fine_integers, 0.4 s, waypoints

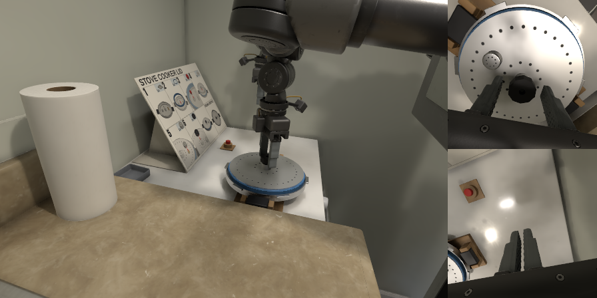R 579 -257 161, 0 0 -100, 0 -100 0, 6. L 469 49 92, -1 1 -100, -55 83 2, 57. Base. Camera 360 645 391, 33 -84 -43, -92 -38 4
57865,-25721,16058,31403,2,-4,601,46856,4906,9229,9060,-29976,-237,5715,0,0,0

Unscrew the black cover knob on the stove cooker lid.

57869,-25730,16057,31415,1,-3,801,46886,4892,9204,825,-31332,-186,5715,14,0,5
